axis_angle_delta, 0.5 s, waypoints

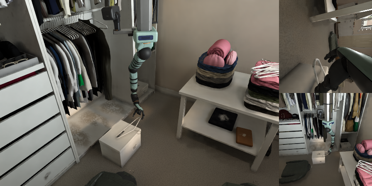R 63 -89 273, 39 59 -71, -84 54 -2, 85, tips 14 -3 124, 25 97 125, 5 97 125, -11 40 66, -27 37 59. Base. Camera 175 1426 1549, -8 -84 -54, -99 10 -2

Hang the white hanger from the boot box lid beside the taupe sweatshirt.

position: 3.0 5.4 -5.0; rotation: 0.53 0.03 -0.85 4.9; gripper: 8.5; thumb: 0.0 0.0 0.0; index: 0.0 0.0 0.0; middle: 0.0 0.0 0.0; ring: 0.0 0.0 0.0; little: 0.0 0.0 0.0
base: 0.0 0.0 0.0
